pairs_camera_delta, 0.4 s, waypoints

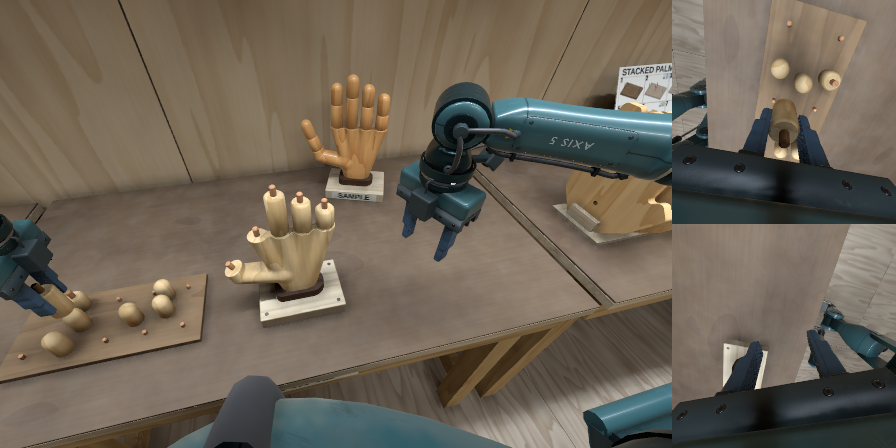R 145 27 487, 0 73 69, 63 53 -57, 56. L -457 118 475, 0 72 69, -22 -67 71, 31. Base. Camera 556, 0 -73 -69

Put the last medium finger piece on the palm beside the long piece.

R: position x=+0 y=+0 z=+0 | L: position x=+134 y=-69 z=-17 rotation rx=+0.0 ry=+0.2 rz=-0.2 grip=-29 | base forward=+0 left=+0 turn_left=+0.0
